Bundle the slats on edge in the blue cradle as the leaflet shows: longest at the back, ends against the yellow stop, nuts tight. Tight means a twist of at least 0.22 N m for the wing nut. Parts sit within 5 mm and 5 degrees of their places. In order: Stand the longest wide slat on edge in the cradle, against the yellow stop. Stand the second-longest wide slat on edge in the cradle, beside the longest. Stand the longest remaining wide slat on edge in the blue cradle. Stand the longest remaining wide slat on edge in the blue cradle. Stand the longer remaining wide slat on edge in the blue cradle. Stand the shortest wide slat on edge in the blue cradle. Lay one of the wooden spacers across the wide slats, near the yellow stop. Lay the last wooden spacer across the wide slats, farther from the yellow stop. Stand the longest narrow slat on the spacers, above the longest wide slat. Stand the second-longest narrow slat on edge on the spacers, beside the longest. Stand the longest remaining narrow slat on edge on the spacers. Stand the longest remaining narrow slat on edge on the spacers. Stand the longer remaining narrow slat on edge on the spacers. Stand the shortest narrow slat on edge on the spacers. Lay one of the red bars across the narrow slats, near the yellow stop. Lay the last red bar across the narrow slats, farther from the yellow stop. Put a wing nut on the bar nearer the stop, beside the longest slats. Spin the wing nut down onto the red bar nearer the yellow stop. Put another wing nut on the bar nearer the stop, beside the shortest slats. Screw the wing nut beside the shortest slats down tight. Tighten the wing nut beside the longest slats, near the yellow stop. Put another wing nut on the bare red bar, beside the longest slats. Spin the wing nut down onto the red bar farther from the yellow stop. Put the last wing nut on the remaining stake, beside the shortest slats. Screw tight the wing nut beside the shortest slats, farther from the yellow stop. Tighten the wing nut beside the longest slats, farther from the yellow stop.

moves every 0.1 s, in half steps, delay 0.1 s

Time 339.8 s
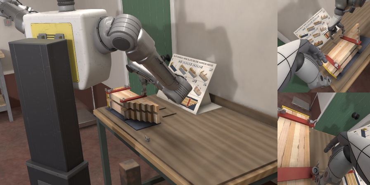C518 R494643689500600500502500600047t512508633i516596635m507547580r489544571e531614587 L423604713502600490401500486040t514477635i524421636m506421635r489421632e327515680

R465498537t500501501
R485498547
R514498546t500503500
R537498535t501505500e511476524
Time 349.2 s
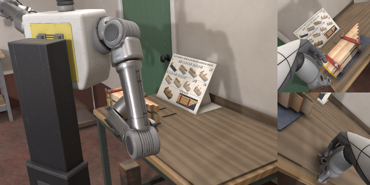C518 R497678602500600500590500544012t516530622i518570623m507548580r489543572e493632504 L423604713502600490401500486040t514477635i524421636m506421635r489421632e327515681

Rt501504500i500495500
Rt501504500
Rt501504500i500498500
Rt500502499i500498499m500499499r500500499
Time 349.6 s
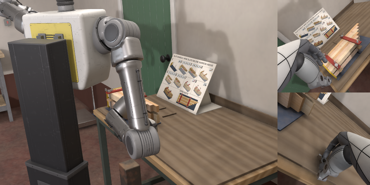C518 R497678602500600500590500544007t517534622i518566624m507548580r489543572e493632504 L423604713502600490401500486040t514477635i524421636m506421635r489421632e327515681

R499498497t500504499i501496498m500500496r500500497
R501490498t500503499
R500468500t500504499i501495498m500500496r500500497
R497448505500498500500t500502499i500497499m500500497r500500497
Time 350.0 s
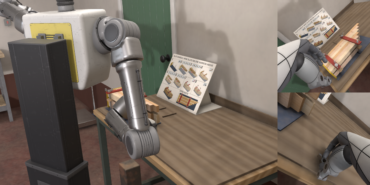C518 R497677602500600500590500544006t517534622i519566623m507548577r489544569e493632504 L423604713502599490401500486040t514477635i524421636m506421635r489421632e327515681

R487430529500492500500i500498500m500500497r500500497e500514542
R477420556500486500500m500500497r500501497e502524577
R468416579500484500500e496530606
R461418589500480500500t500503500i501496499e491528621
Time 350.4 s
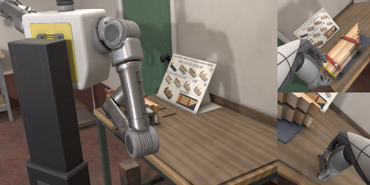C518 R494662610500600501587500550006t517534622i518566624m507547573r489544565e492636518 L423604713502600490401500486040t514477635i524421636m506421635r489421632e327515681

R460424595500478500500t500502500i501497499e490520630
R457434600500476500500t500502500e491510636
R455448606500476500500m500500501e490502633
R452460611500476500500e490492626
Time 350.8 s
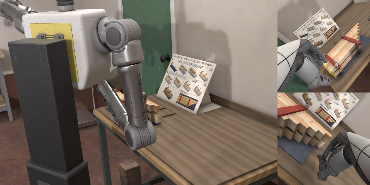C518 R485648631500600500578499563006t517534622i519566624m507547573r489545565e490639545 L423604714502600490401500486040t514477635i524421636m506421635r489421632e327515681

R452470616502474501500e490486619
R452474616502474501500t500504499i500496498e498480614
R453478610502474501500t500504499m500500499e522472613
R457480600502476501500t500505499r500501499e538462606
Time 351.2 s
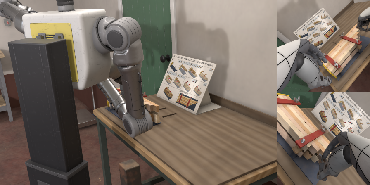C518 R474642655501600499565500576006t517534622i519565624m507547573r489545565e490635570 L423604714502600490401500486040t514477635i524421636m506421635r489421632e327515681

R473496570503484502500i501495498m500501498r500501498e542468573
R487510537503492502500m500501498e528484534
R495514511503496502500m500501498r500500498
Rt500505498
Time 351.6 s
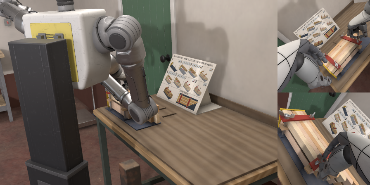C518 R469642669501600500557500582006t517535622i519565623m507548571r489546563e495630580 L423604714502599490401500486040t514477635i524421636m506421635r489421632e327515680

hold
hold
R503504499499500502500
R500510500
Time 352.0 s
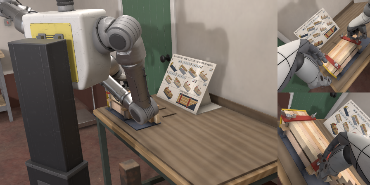C518 R469643669500600501556499583005t517535622i519565623m507548570r489545562e496630579 L423604713502600490401500486040t514477635i524421636m506421635r489421632e327515680

R500508500499500502500
R499504497
R500504496
R502508497
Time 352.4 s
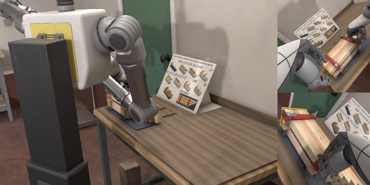C518 R468644669499600500556501583005t517535622i519565623m507548570r489545562e495631579 L423604713502599490401500486040t514477635i524421636m506421635r489421632e327515680

R501508498
R501508498
R499506497t500504499m500500499
hold
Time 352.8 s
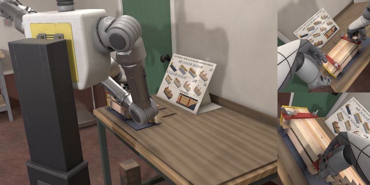C518 R469646669499600500556501583006t517535622i519565623m507548570r489545562e495631578 L423604713502600490401500486040t514477635i524421636m506421635r489421632e327515680

hold
R502498497t500504499i500497499
R502496497t500501500i500499500
R503492499t500499500i500501500
R501488503500498500500
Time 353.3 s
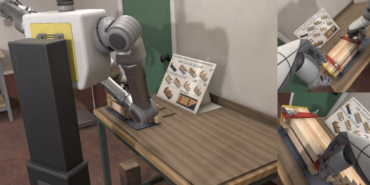C518 R469646669499600500556501583007t517533622i519565624m507548569r489545562e495631578 L423604713502599490401500486040t514477635i524421636m506421635r489421632e327515681

R500484507500490500500i500501500
R500482512500478500500t500500499i500502500
R498484515500468500500t500497500i500503500
R494484517500462500500t499495499i499508500m500499503r500499503
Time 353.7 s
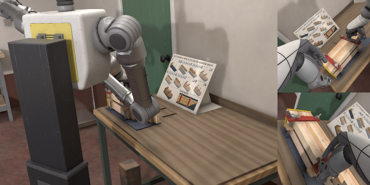C518 R468643672500600499544501590010t517532622i519567623m507548569r489545562e499629581 L423604713502600490401500486040t514477635i524421636m506421635r489421632e327515681

R492490516500460500500t498491500i498511500m500499506r500499506e543482515
R487494518502458501500t498489500i498512500m500499508r500499506e559474523
R476496527502460501500t498489504i499512503m499500506r500499506e561464538
R469498539502462501500t498489506i499511506m499500505e540464546
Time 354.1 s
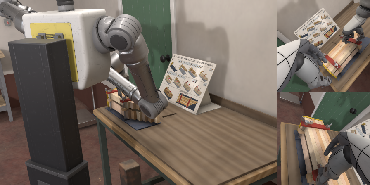C518 R465642677501600499516501599027t515520623i517581624m507547577r489544568e509624586 L423604713502600490401500486040t514477635i524421636m506421635r489421632e327515680

R485498547501474503500t497486510i500511509e521470541
R510500544501484503500t497485508i500510509m500500502r500500501
R537498528t498491505i500507506
R552498507502498501500
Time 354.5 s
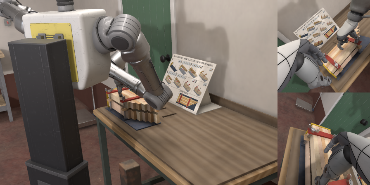C518 R465642685500600499503501600052t511503633i516595635m506547580r489543571e514619592 L422604714502599490401500486040t514477635i524421636m506421635r489421632e327515680

R552500481t500499499e549490481
R541500460e560488476
R517500447t499494498e541496471
R489500446
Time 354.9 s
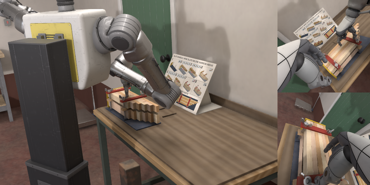C518 R473642680500600500503500600050t511505632i516596636m506547580r489543571e523618587 L423604713502599490401500486040t514477635i524421636m506421635r489421632e327515680

R463500461500496500500
R449500480500494500500
R446500507498492499500t500499500
R456500529498492499500t500501500
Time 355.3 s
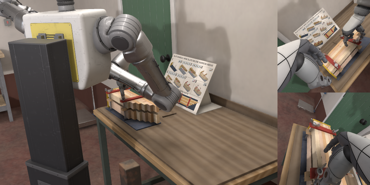C518 R464642675500600500499500600057t510498632i516596636m506547580r489543571e519620587 L422604713502600490401500486040t514477635i524421636m506421635r489421632e327515680

R480498544500492500500t500503500
R503498549502492501500
R526498537502492501500t501503501
R544498520502490501500t501504501
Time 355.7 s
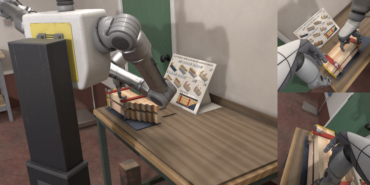C518 R463643685501600499493501600056t510499632i516596636m506547580r489543571e518616593 L423604714502599490401500486040t514477635i524421636m506421635r489421632e327515681

R550498496502490501500
R547498473502490501500e549492474
R527500453500490500500t500499500
R505500442500490500500t500498500
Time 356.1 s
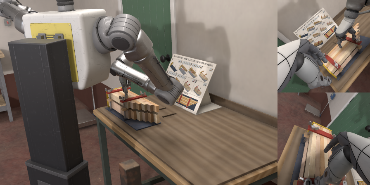C518 R471642681500600500486500599049t511506633i516596636m506547580r489543571e527615588 L423604714502599490401500486040t514477635i524421636m506421635r489421632e327515680

R476500447500490500500
R455500463500490500500t500498500
R443500490499492502500t500499500
R447500514499492502500
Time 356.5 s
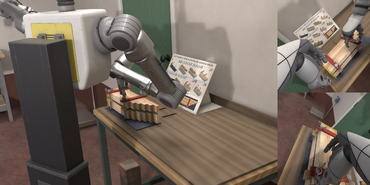C518 R463643674500600500479500598052t511503633i516596636m506547580r489543571e525617586 L423604713502600490401500486040t514477635i524421636m506421635r489421632e327515680

R466498535500492500500t500502500
R488498546500490500500
R513496543500490500500t501503500
R534498533502492501500t501503500
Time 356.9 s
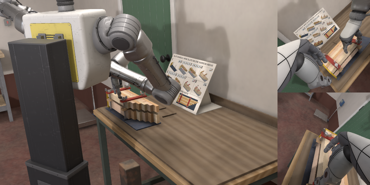C518 R460643683500600499473501596051t511504633i516596636m506547580r489543571e522614594 L423604714502599490401500486040t514477635i524421636m506421635r489421632e327515680

R549498509502492501500t501503500e527490491
R552498485502490501500t500502500e532498475
R538498462502490501500
R519500446500490500500
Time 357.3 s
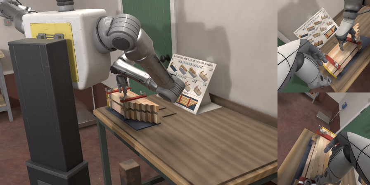C518 R468643682500600500467500594045t512510633i516596636m506547580r489543571e529613590 L423604714502599490401500486040t514477635i524421636m506421635r489421632e327515680

R493500444500490500500
R467500454500492500500t499496501
R449500476500492500500t499496501
R444498498500492500500t499497501
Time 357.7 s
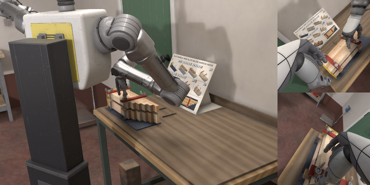C518 R463643673500600500461500592049t511506634i516596636m506547580r489543571e529616586 L423604713502600490401500486040t514477635i524421636m506421635r489421632e327515680

R453500523498490499500t500499500
R471498539500490500500
R499498547500492500500t501503500
R523498543502492501500t501505500
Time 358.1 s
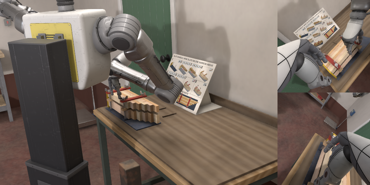C518 R457643680501600499455501589054t511501633i516596636m506547580r489543571e525613593 L422604714502599490401500486040t514477635i524421636m506421635r489421632e327515680

R542498524502490501500t501506501
R552498499502490501500t501504501
R547498473502492501500t500501500
R533498455500492500500
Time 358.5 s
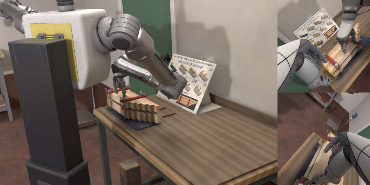C518 R465643682500600500449500586045t512510634i516596636m506547580r489543571e531610592 L423604714502599490401500486040t514477635i524421636m506421635r489421632e327515680

R507500443500490500500t500497500
R483500445500490500500t499494500
R460500461500490500500t499494500
R447500483498490499500t499495499
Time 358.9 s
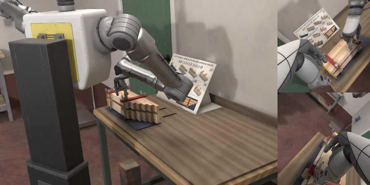C518 R463643672500600501443500582049t511506634i516596636m506547580r489543571e534612587 L423604713502600490401500486040t514477635i524421636m506421635r489421632e327515680

R447500509497492501500
R460498530499492502500
R485496540502492501500t501503500
R505494538502488501500t501504500
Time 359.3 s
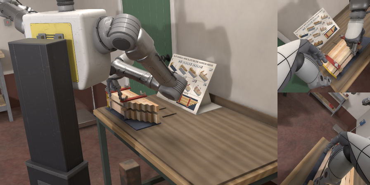C518 R455644677500600499438501578054t511501633i516596636m506547580r489543571e529610594 L422604714502599490401500486040t514477635i524421636m506421635r489421632e327515680

R504484517502470501500t501504500
R499472490500450500500t501504500
R527476465500428500500
R560486453500414500500
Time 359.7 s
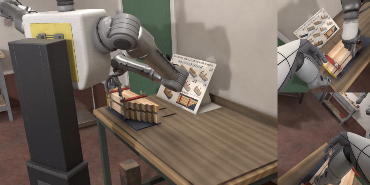C518 R456640677501600500416501554044t512511633i516596636m506547580r489543571e536600600 L422604713502599490401500486040t514477635i524421636m506421635r489421632e327515680

R574498452499410502500
R563502459498420503500t499495501
R535500474498448503500
R512498489
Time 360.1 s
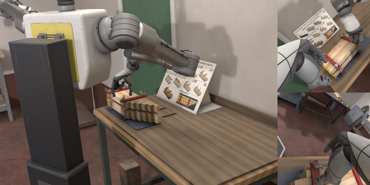C518 R468640670499600501400499504049t511506634i516596636m506547580r489543571e546587601 L423604713501600490401500486040t514477635i524421636m506421635r489421632e327515680

hold
hold
hold
hold
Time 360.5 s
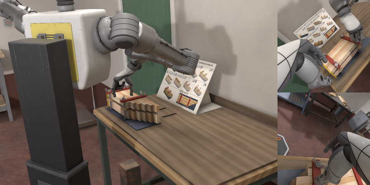C518 R468640669500600500400500502049t511506634i516596636m506547580r489543571e546587602 L422604713502599490401500486040t514477635i524421636m506421635r489421632e327515680

R505498496
hold
hold
hold
R499500497501540498500t500501500i500497498e505524473
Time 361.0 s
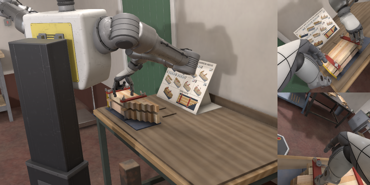C518 R469640669500600500400500502049t511506634i516596636m506547580r489543571e546587602 L423604713502600490401500486040t514477635i524421636m506421635r489421632e327515680

R499502497501582498500t501504496i500494494
R499500494501600498500t502507493i500491491e497572430
R500498493503596499500t503509490i500496495
R499496494503562502500t501505495i500496495
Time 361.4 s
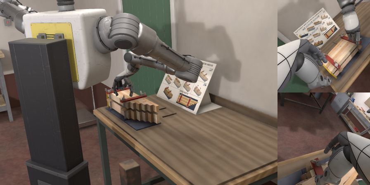C518 R469641669501600499416501554038t513512630i516587628m506547580r489543571e545599589 L423604713502599490401500486040t514477635i524421636m506421635r489421632e327515680

R499498497502526501500t501504495i500497497
R500500500t500505502i501493499m500500499
Rt500499501i500499499m500499500
Rt500501499m500499500
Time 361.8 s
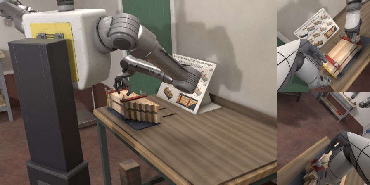C518 R468641669500600499428501569030t514518626i517582626m507547580r489543571e544603587 L423604714502599490401500486040t514477635i524421636m506421635r489421632e327515680

Rt500507499i501492497m500500499r500500499
R499496494t500500498i500501499m500501500r500500501
Rt500499499
Ri499506501m500500501r500500501
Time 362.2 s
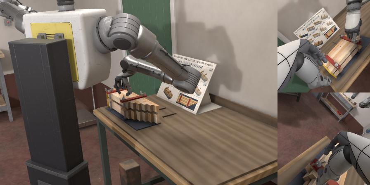C518 R468640669500600499428501569027t515520625i517579624m507547579r489543571e544603587 L423604713502600490401500486040t514477635i524421636m506421635r489421632e327515680

hold
hold
hold
R500508496t500503499i500496499
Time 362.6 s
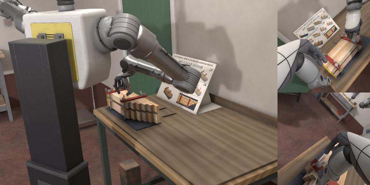C518 R468640669500600499428501569031t514518624i516584625m507547580r489543572e544603587 L423604713502599490401500486040t514477635i524421636m506421635r489421632e327515680

R502516497502500501500t501507499i501493499
R501520498t502510499i501490499
R501518498t501509499i501490500
R499516497i501495500
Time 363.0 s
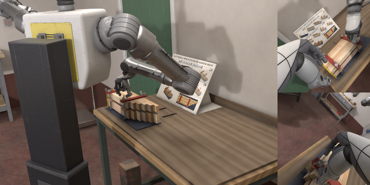C518 R468644669500600500428500569017t516527622i517574624m507547580r489543572e543604586 L423604713502600490401500486040t514477635i524421636m506421635r489421632e327515680

R500514496i501496500
R500510496
R501508498501502498500t500508498i501490497m500500498r500500498
R501504498501516498500t500502500i499499500m500500501r500500499
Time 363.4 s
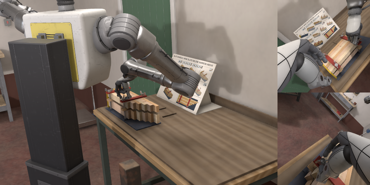C518 R468647669500600500428500569011t516530622i518569623m507547580r489543571e542605585 L423604713502600490401500486040t514477635i524421636m506421635r489421632e327515680

R499500497502532501500t501507499i501494498m500500499r500500499
R500498496502550501500t499498501i499504501m500500501r500500501
R500498496500566500500
R500498496500572500500
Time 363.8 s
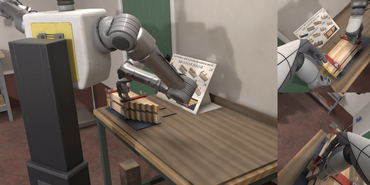C518 R469647669499600500454500589009t517533622i518569623m507547580r489543571e535615580 L423604713502599490401500486040t514477635i524421636m506421635r489421632e327515680

R499500497501574498500
R499500497501574498500
R499500497501574498500
R499498497501574498500i500499501
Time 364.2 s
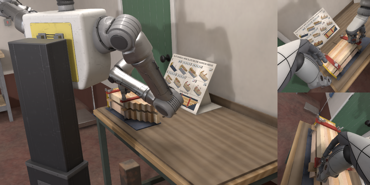C518 R469647669499600500505500600012t516531622i518570623m507547580r489543571e518626576 L423604713502599490401500486040t514477635i524421636m506421635r489421632e327515680

R498498496499576497500e410526512
R498500496499576497500
R498500496499572497500t500502500
R498500496501562498500
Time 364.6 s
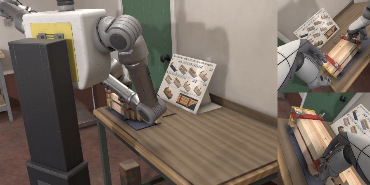C518 R469647669499600500554500584012t516530623i518570624m507547580r489543571e499630578 L423604713502600490401500486040t514477635i524421636m506421635r489421632e327515681

R498500496501546498500t500503499i499499499e459498524
R498500496499526497500t501503499
R499500497t501503499
R499500497500504500500t501504499
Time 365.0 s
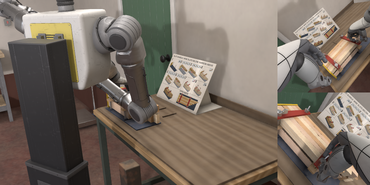C518 R469647669500600501570499571012t516530622i518571624m507547580r489543571e494630581 L423604713502599490401500486040t514477635i524421636m506421635r489421632e327515681

hold
hold
R499500497498524499500e497488524
R499498497500542500500t501504499i499498499e493482538
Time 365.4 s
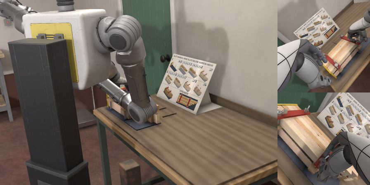C518 R468647669500600500574500567012t516531622i518571624m507547580r489543571e494629582 L423604713502600490401500486040t514477635i524421636m506421635r489421632e327515680

R499498497500534500500i499497499
hold
Rt501505499
hold
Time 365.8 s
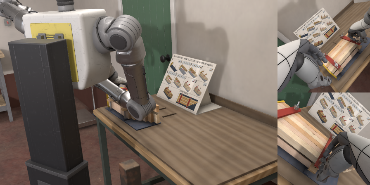C518 R468647669500600500582500557012t516531622i518571624m507547580r489543571e493628585 L423604713502599490401500486040t514477635i524421636m506421635r489421632e327515680

R501498498501500498500t500502499i498499499
R501498498501490498500t500498499i498503499e529490511
R501496498500478500500t499493499i497508499e554484512
R501494498500474500500t498487500i496513500
R501488498500476500500t497484504i497515504
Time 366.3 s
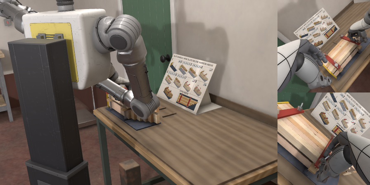C518 R468647669501600501576499565018t516527621i517576623m507547580r489543571e501626586 L423604713502600490401500486040t514477635i524421636m506421635r489421632e327515681

R502472497500484500500t497487507i499512507
R504458498499486502500i500506506e520488517
R514468504499472502500t499495504e545484511
R524486510500452500500e572480498
